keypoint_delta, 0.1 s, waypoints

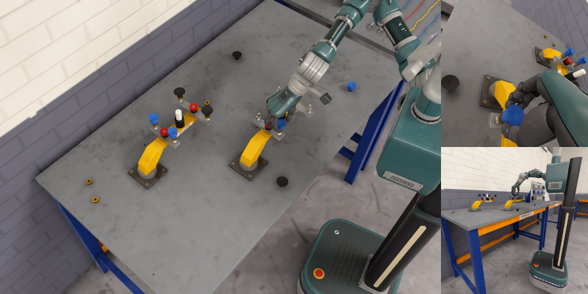R 175 1132 888, 2 100 3, -89 3 -46, 20, tips 15 27 124, 24 61 125, 5 62 124, -10 43 56, -22 42 50. Base. Camera 2155, -1 82 58, 100 2 0

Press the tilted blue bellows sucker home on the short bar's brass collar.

R500497500487500493513499506t504533487i497485494m500486494r500500500l500500500 B501500500
